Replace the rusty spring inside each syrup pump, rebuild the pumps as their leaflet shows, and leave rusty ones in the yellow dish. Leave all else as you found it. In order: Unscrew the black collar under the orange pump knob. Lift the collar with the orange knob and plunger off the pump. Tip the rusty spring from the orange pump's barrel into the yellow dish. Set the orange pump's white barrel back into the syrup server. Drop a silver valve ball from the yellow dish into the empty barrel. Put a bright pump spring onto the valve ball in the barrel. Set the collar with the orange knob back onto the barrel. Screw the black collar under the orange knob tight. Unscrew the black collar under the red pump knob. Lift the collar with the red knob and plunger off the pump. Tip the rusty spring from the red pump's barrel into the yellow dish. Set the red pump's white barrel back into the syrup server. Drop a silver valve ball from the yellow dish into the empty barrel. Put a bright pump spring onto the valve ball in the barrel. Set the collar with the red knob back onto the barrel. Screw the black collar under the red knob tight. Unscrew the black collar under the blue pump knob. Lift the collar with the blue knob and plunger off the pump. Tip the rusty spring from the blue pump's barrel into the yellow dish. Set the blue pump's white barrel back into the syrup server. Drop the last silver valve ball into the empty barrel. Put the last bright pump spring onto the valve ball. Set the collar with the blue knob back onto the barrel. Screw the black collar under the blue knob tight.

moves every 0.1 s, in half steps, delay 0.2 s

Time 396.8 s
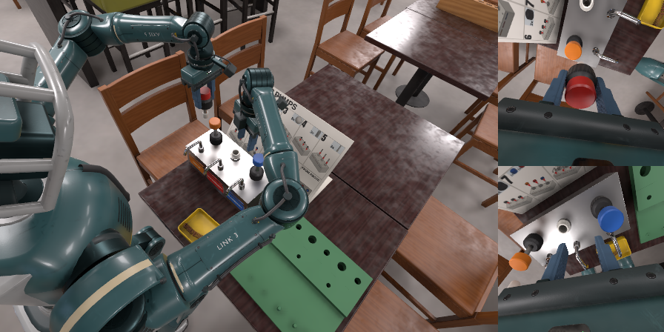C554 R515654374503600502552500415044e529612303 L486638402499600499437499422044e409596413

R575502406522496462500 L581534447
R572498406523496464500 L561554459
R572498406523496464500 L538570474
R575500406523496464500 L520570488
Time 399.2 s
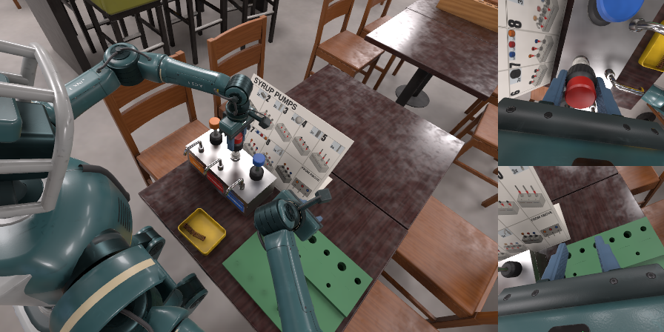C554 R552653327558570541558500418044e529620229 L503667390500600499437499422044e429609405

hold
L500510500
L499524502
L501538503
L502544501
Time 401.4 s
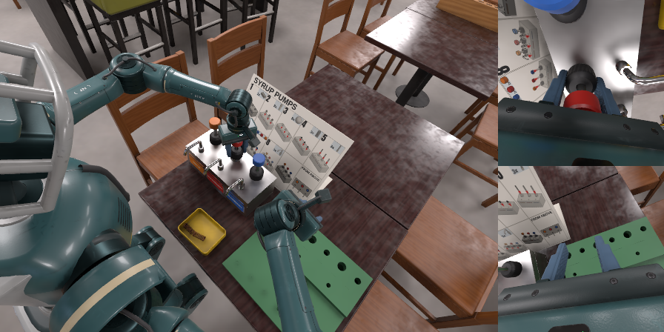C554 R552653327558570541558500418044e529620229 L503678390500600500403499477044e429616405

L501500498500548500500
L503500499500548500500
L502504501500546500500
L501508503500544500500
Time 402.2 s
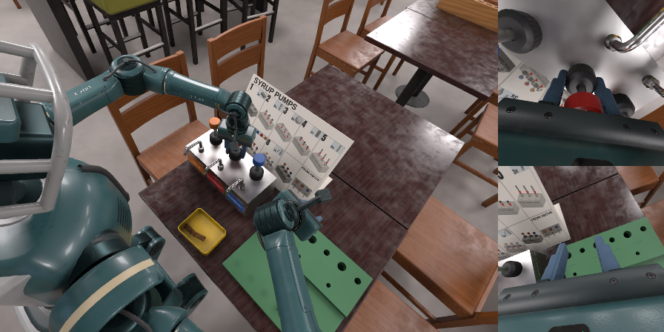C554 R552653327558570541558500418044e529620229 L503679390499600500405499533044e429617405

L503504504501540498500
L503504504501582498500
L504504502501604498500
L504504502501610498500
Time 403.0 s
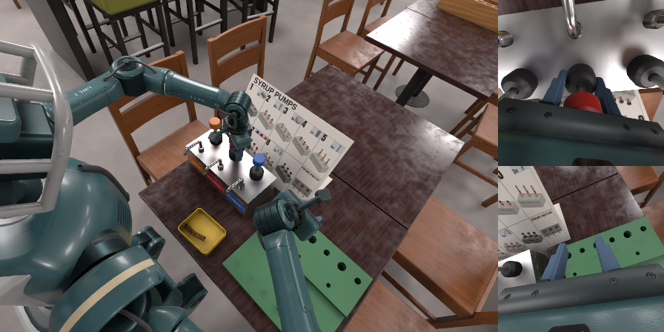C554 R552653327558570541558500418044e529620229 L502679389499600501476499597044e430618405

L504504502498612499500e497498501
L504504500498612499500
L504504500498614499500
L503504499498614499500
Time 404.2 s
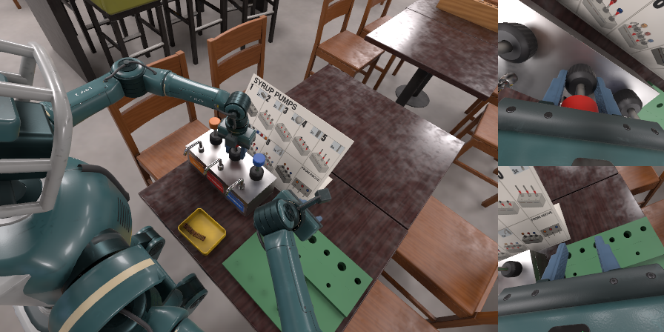C554 R552653327558570541558500418044e529619229 L502680390501600500572499430044e429620406

L502504501500588500500
L502504501500560500514
L502504501500532500511
L500502500
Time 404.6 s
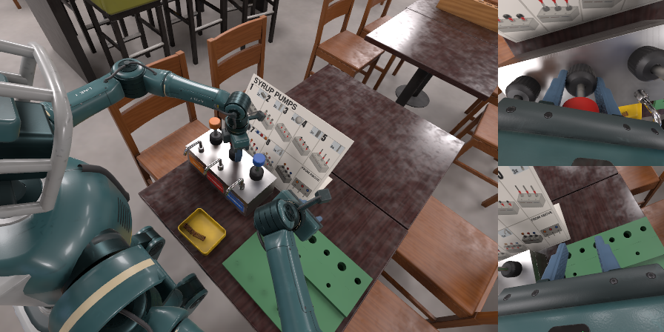C554 R552653327558570541558500418044e529619229 L502680390500600499516499401049e429620406

hold
L498502499500492500500
L500502500500458500500
L500502500499420502500
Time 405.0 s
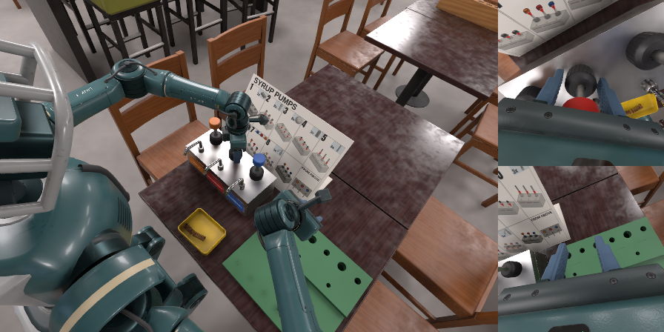C554 R552653327558570541558500418044e529619229 L503680390500600499511499401055e429620406

L500502500499398502500
L498502499500392500500
L498500499500388500500
L500500500500388500500
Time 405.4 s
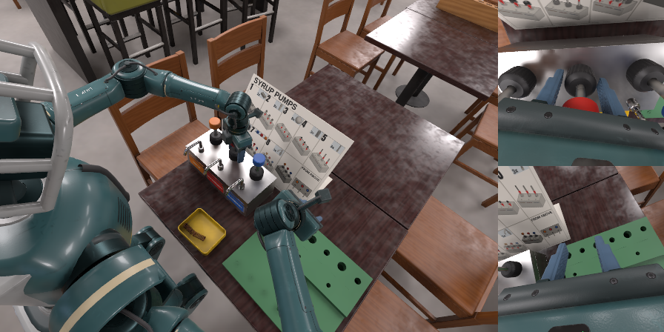C554 R552653327558570541558500418044e529619229 L502680390500600499564499423055e429620406

L500500500500388500500e504488497
Re498496499 L500500500500388500500
L500498500500388500500
L502498501500388500500
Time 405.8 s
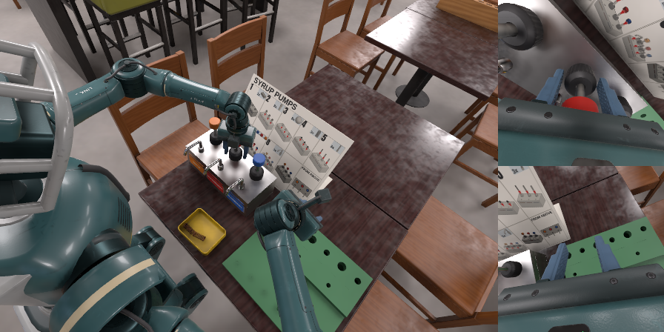C554 R552654327558570541558500418044e529620229 L502680390501600500600499495055e429618406

L502500501500388500500
L500498500500388500500
L500498500500388500500
L500498500500388500500
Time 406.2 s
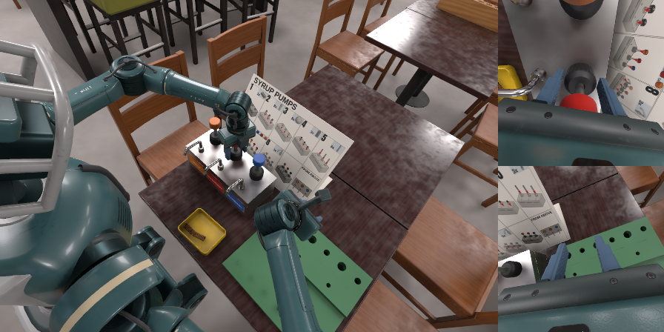C554 R552654327558570541558500418044e529619229 L502680389500600500564499577055e429617405

L500500500500388500500
L500500500500388500500
L500498500500388500500
L500498500500390500500
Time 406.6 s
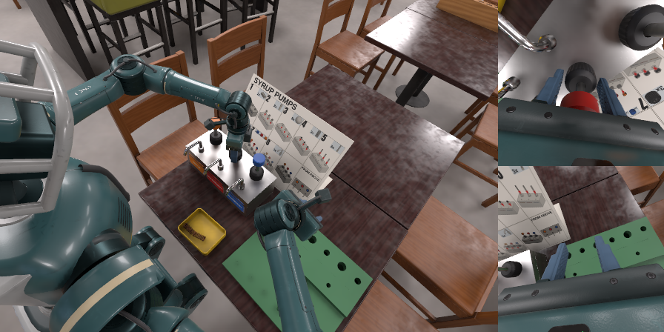C554 R552653327558570541558500418044e529619229 L503679389500600500487500599055e430617405

L500500500500390500500
L500500500500388500500
L500500500500388500500
L500500500500388500500
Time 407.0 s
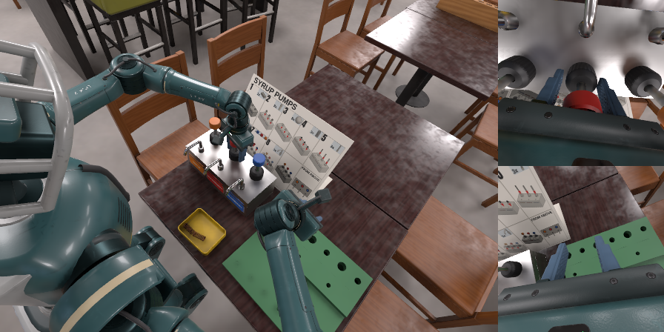C554 R552653327558570541558500418044e529619229 L503679390500600500418500558055e429616405

L500500500500388500500
L500498500500388500500
L500498500500388500500
L500498500500392500500
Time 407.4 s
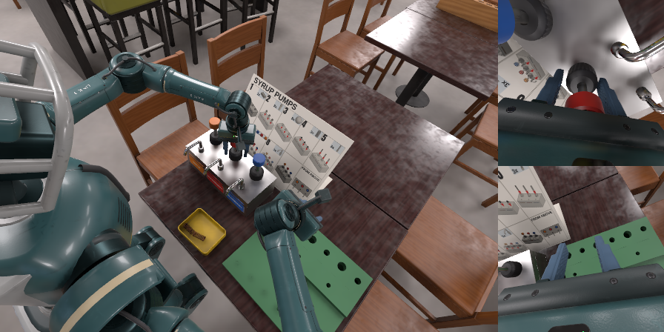C554 R552653327558570541558500418044e529619229 L503679390500600500402500479055e429615405

L500498500500416500500
L500500500499444502479
L498500499499468502500
L498500499500486500500
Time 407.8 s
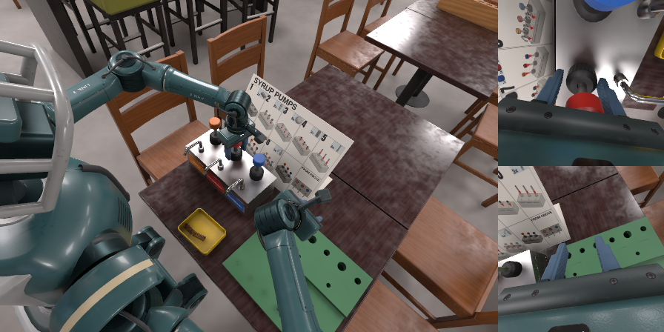C554 R552653327558570541558500418044e529619229 L503679390500600500433500426053e430614405

hold
hold
hold
hold
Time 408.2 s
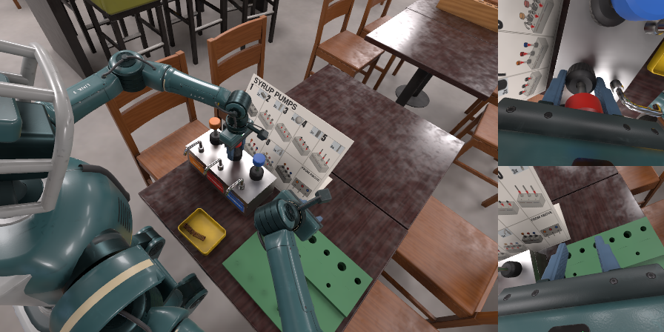C554 R552653327558570541558500418044e529619229 L503679390499600499437499422045e430614405

L500500500500542500500
L502500501500584500500
L502500501501604498500
L502500501501608498500
L502500501500610500500
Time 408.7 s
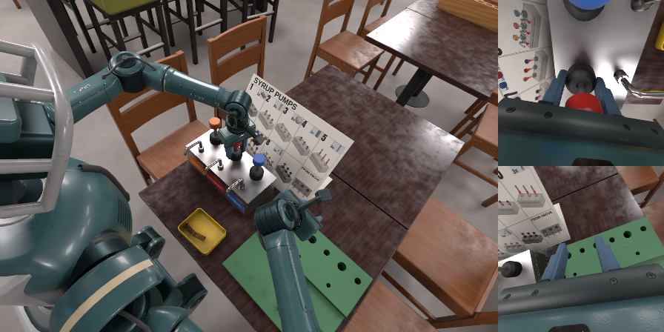C554 R552653327558570541558500418044e529619229 L503679390499600500408499461045e430615405

L502500501500612500500
L502500501501612498500
L502500501500614500500
L502500501500612500500
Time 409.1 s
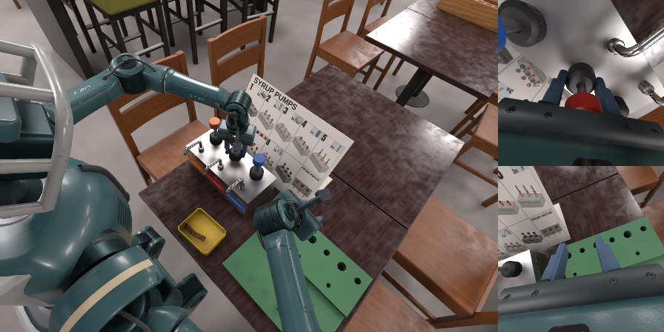C554 R552653327558570541558500418044e529619229 L503679389499600501413499549045e429616405

L502500501498612499500
L501500503498612499500
L502500501500612500500
L502500501498612499500
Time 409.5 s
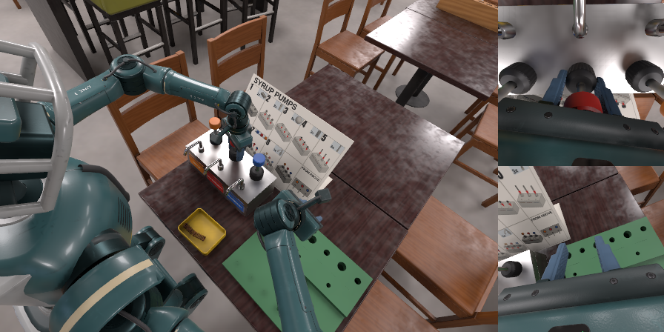C554 R552653327558570541558500418044e529619229 L502679389499600501468499595045e429617405

L502500501498612499500
L502500501498612499500
L500500500498612499500
L500500500498612499500
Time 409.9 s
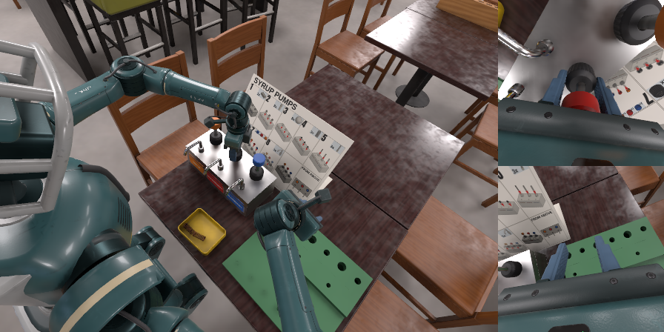C554 R552653327558570541558500418044e529619229 L502679389500600501556499583045e429618406

L500500500498612499500
L500500500500612500500
L500500500500612500500
L500500500499612502500
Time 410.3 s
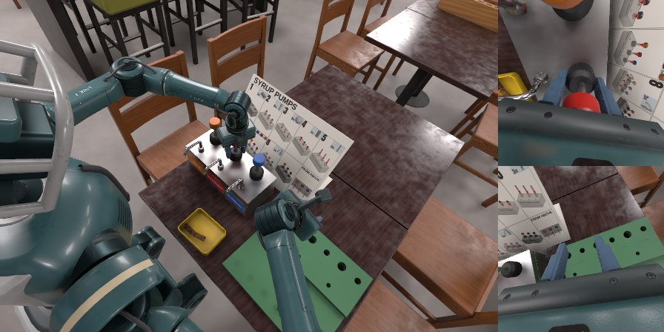C554 R552653327558570541558500418044e529619229 L502679390501600500599499515045e429619406

L500502500499612502500
L500500500500612500500
L500500500500614500500
L500500500500612500500
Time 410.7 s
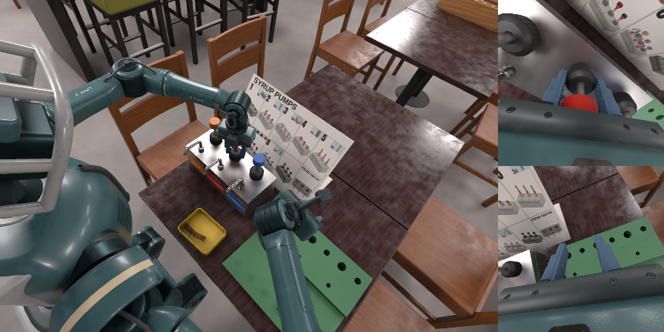C554 R552653327558570541558500418044e529619229 L502679390501600500584499446045e429620406

L500500500500608500500
L500500500502586501500
L500500500502562501514
L500500500500534500510
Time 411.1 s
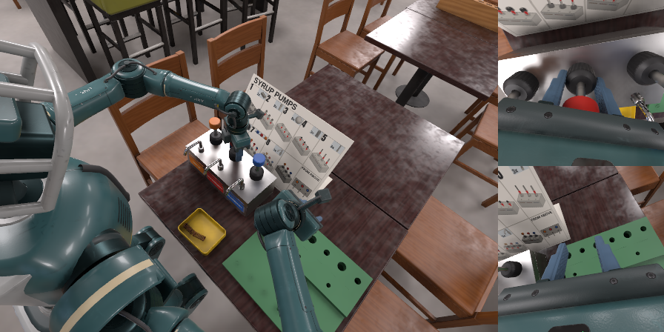C554 R552653327558570541558500418044e529619229 L502679390500600499520499402045e429620406

hold
hold
L500502500502492501500
L500500500502458501500
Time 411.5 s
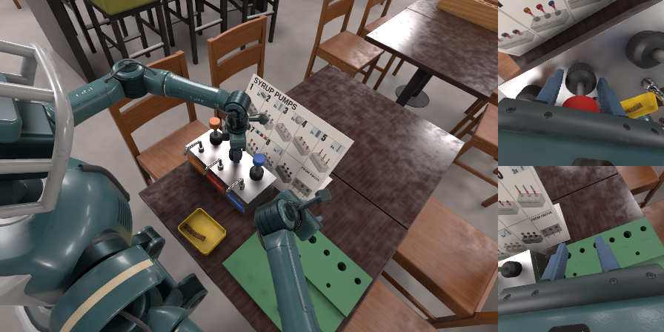C554 R552653327558570541558500418044e529619229 L502679390500600499511499401055e429621406

L500500500500420500500
L500500500500398500500e500494500
L500500500500390500500
L500498500500390500500
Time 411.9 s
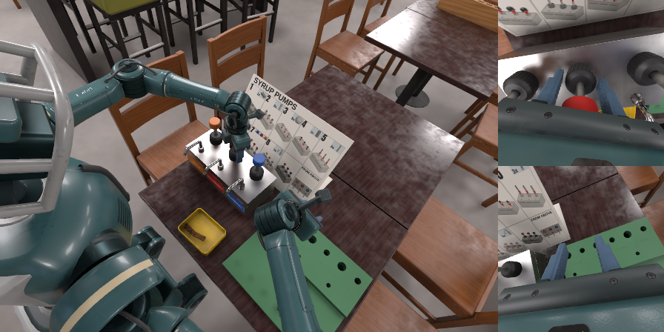C554 R552653327558570541558500418044e529619229 L502680390500600500556500417055e429620406

L500500500500390500500
L500498500500388500500
L500498500500386500500
L500500500500388500500
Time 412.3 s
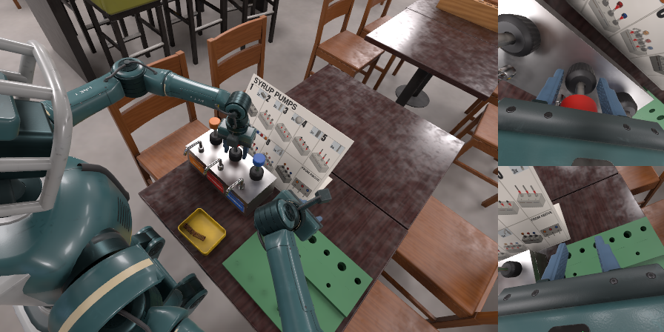C554 R552654327558570541558500418044e529618229 L502679390500600500599500484055e429619406

L500500500500388500500
L500500500501388498500e500490500
L502498501501388498500
L502498501500388500500
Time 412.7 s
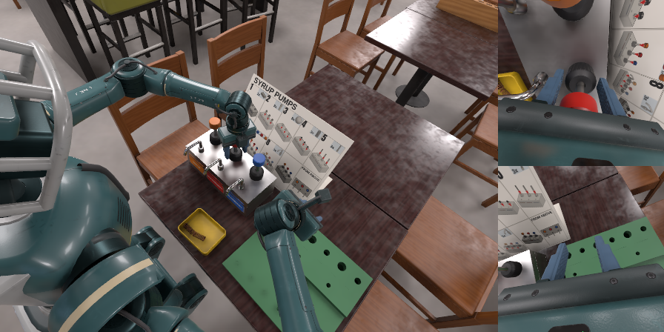C554 R552654327558570541558500418044e529619229 L502679389500600500578500562055e429619406

L500500500500390500500
L500500500500388500500
L500500500500388500500
L500498500500388500500
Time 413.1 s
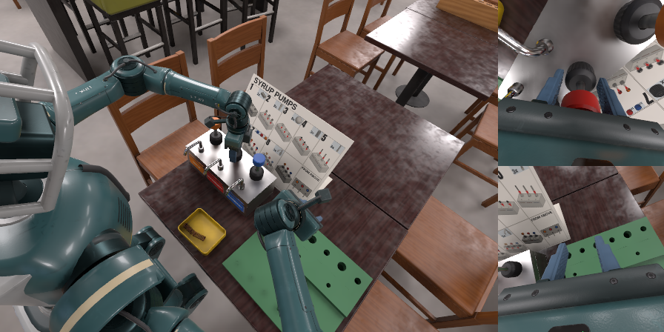C554 R552653327558570541558500418044e529619229 L503679389500600501497499600055e429618405

L500498500500390500500
L500498500500388500500
L500500500500388500500
L500500500500388500500
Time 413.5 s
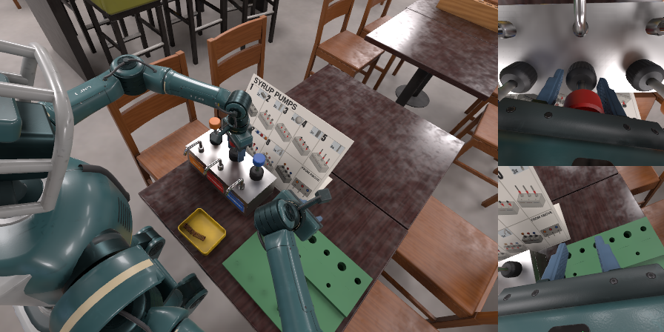C554 R552653327558570541558500418044e529619229 L503679390500600500425499566055e429617405

L500500500500388500500
L500500500500388500500
L500500500500388500500
L500500500500388500500
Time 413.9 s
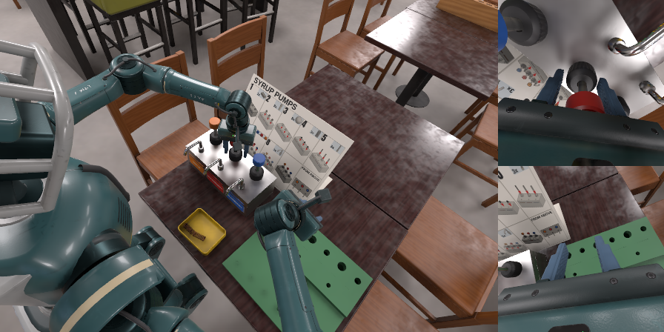C554 R552653327558570541558500418044e529619229 L503679390500600500400500500055e429616405

L500500500500392500500
L500500500500416500500e501490498
L500500500500444500479
L501500498500470500500
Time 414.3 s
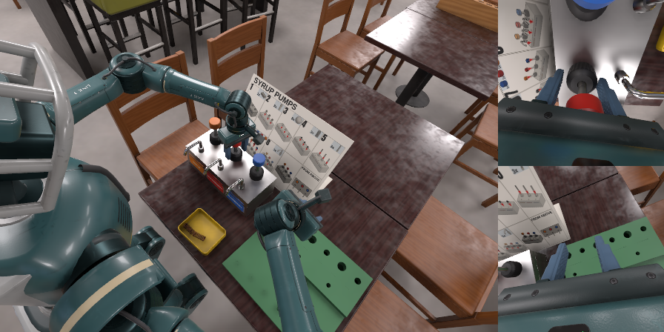C554 R552653327558570541558500418044e529619229 L503679390500600500427500432055e429615405

L500500500500486500500
L502500501
hold
hold
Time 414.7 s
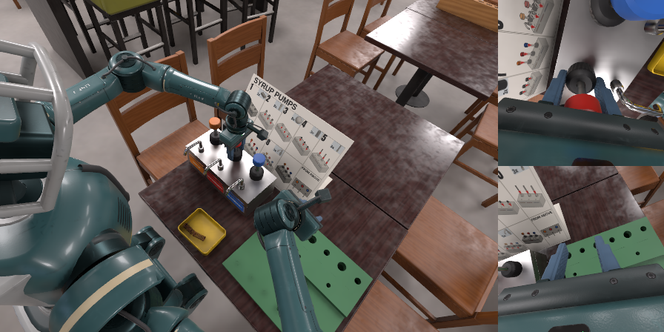C554 R552653327558570541558500418044e529619229 L503679390500600500438499422045e429615405

hold
L502500501500542500500
L502502501500584500500
L502502501500606500500
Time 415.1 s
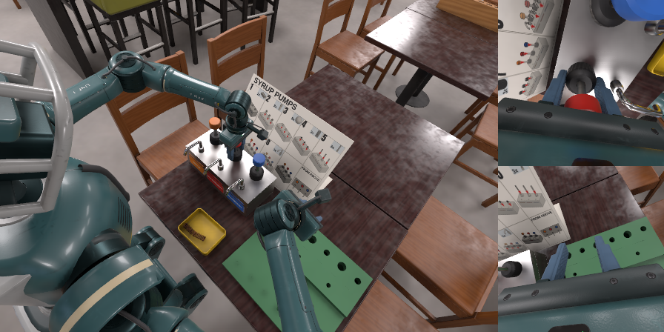C554 R552653327558570541558500418044e529619229 L503679390500600500430499429045e429615405

L502502501500610500500
L502502501500612500500
L502502501500614500500
L502502501500614500500
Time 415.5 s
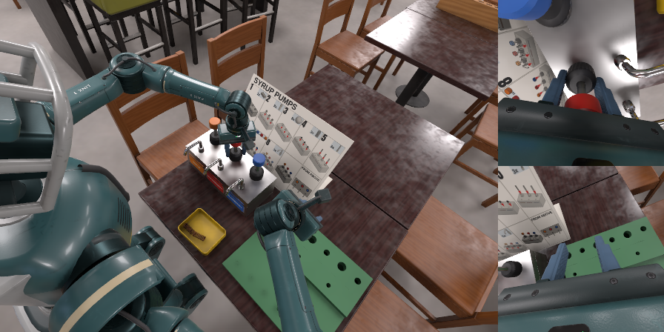C554 R552653327558570541558500418044e529619229 L503679390499600500400499499045e429616405

L502502501500614500500
L502502501500614500500
L502502501500614500500
L502502501500614500500
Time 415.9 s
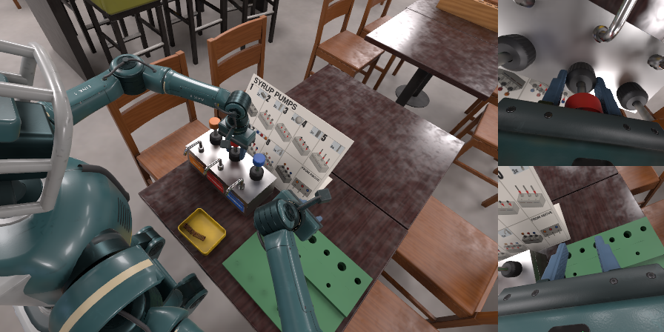C554 R552653327558570541558500418044e529619229 L503679389500600500439499580045e429617405

L502502501500614500500
L502502501500614500500
L502502501500616500500
L502502501500614500500
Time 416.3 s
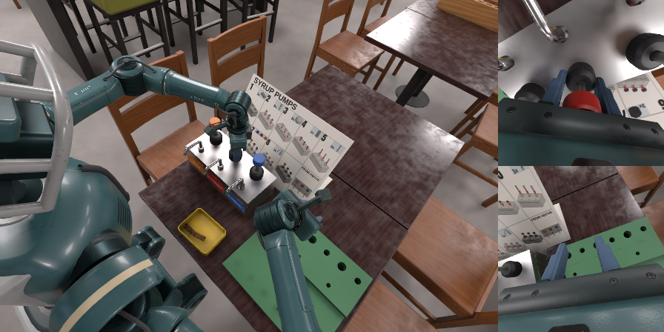C554 R552653327558570541558500418044e529619229 L502679389500600501507499600045e429618406

L502502501500614500500
L502502501500614500500
L503502499500614500500
L503502499500614500500
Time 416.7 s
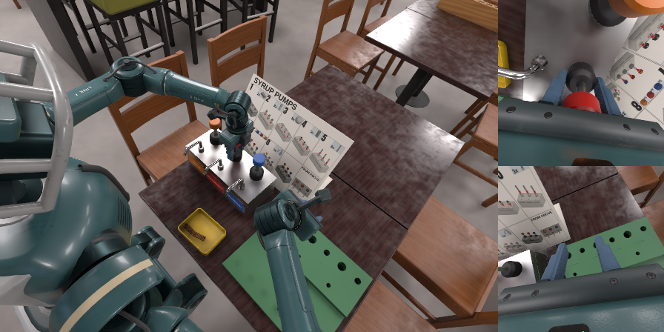C554 R552653327558570541558500418044e529619229 L502679389500600500578500562045e429619406

L503502499500614500500
L503502499500614500500
L502502501500614500500
L502500501500614500500
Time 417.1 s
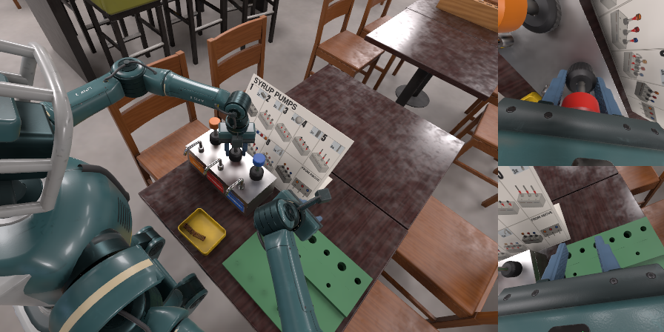C554 R552653327558570541558500418044e529619229 L502679390500600500597500475045e429620406

L502500501500614500500
L503500499500614500500
L502500501500610500500
L502500501500590500500
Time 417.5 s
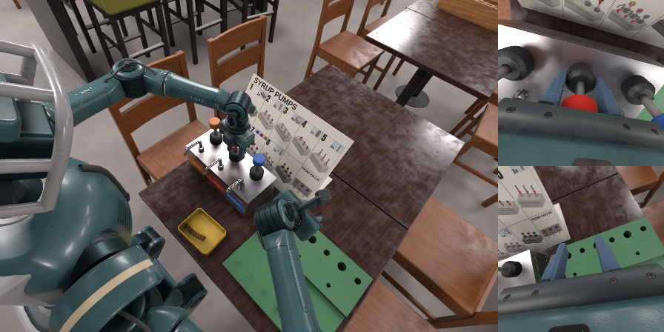C554 R552653327558570541558500418044e529619229 L502679390500600500556500417045e429620406

L502500501500562500514
L502500501500534500510
hold
hold
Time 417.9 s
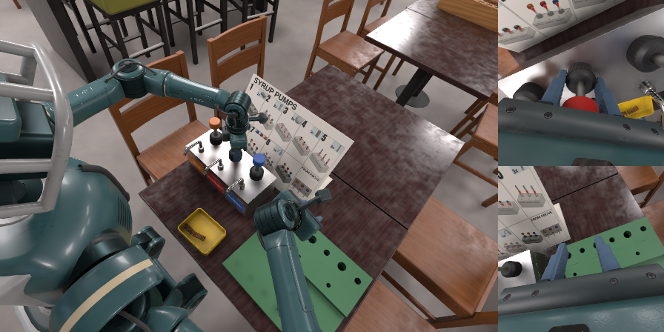C554 R552653327558570541558500418044e529619229 L503679390500600499512499401054e429620406

L498500499500494500500
L498500499500462500500
L500500500500426500500
L500500500500406500500e500494500
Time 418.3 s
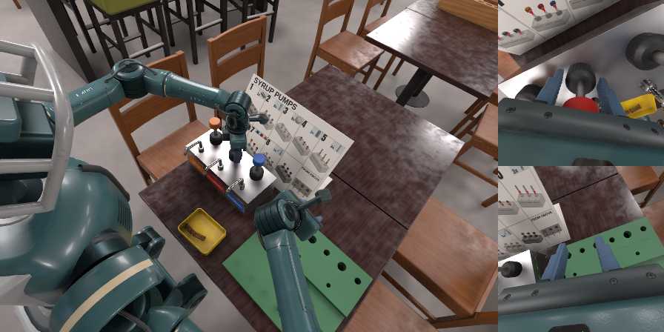C554 R552653327558570541558500418044e529619229 L502679390500600500529499404055e429620406

L500500500500400500500
L500500500500398500500
L500500500500398500500
L500500500500398500500
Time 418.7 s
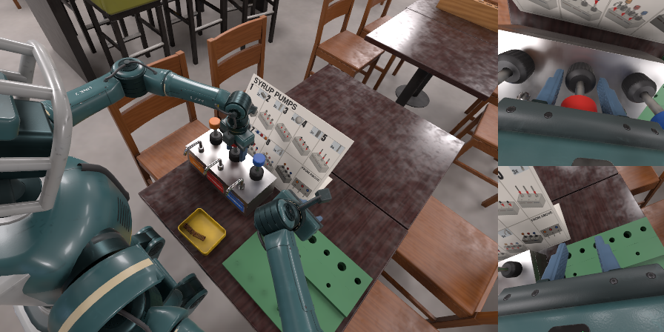C554 R552654327558570541558500418044e529618229 L502679390500600500586500449055e429620406

L500498500500396500500
L500498500500396500500
L501500498500398500500
L501500498500398500500e498492499
